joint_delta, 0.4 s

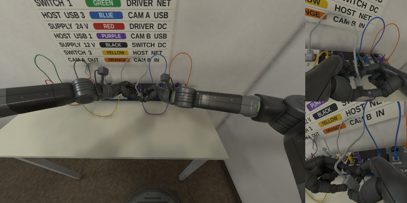R joints 97 36 -94 110 41 -35 124, 545 51 118, 1 84 -55, 100 -4 -4, 19, tips 16 28 124, 23 63 126, 6 62 124, -10 43 56, -22 41 51. L joints 116 53 -113 113 71 -18 96, 543 70 138, -2 -81 -58, -100 1 3, 11, tips 15 -32 124, 15 -71 125, 7 -44 70, -10 -41 62, -22 -40 56. Torso joints 182. Base. Head 0 35. Camera 165 1 466, 71 0 -70, 0 -100 0

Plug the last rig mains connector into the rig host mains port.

R501499500499500503498485t500523492i499488496m499490496r500499500l500500500 L500498498499505502496489t501485496i501514497m500500499r500499499l500500499 B500500500
